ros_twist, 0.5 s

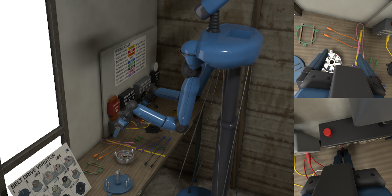R 619 -212 59, 50 0 -86, 0 -100 1, 10. L 499 323 170, 43 0 -90, 0 -100 0, 94. Base. Camera -481 1936 1256, 40 -82 -41, -90 -44 1

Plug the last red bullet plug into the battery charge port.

right_twist: {linear: {x: 0.001, y: 0.003, z: -0.001}, angular: {x: -0.02, y: 0.00, z: 0.01}}
right_gripper: {position: 0.000}
left_twist: {linear: {x: 0.000, y: 0.000, z: 0.000}, angular: {x: 0.00, y: 0.00, z: 0.00}}
left_gripper: {position: 0.094}
cmd_vel: {linear: {x: 0.000, y: 0.000}, angular: {z: 0.000}}
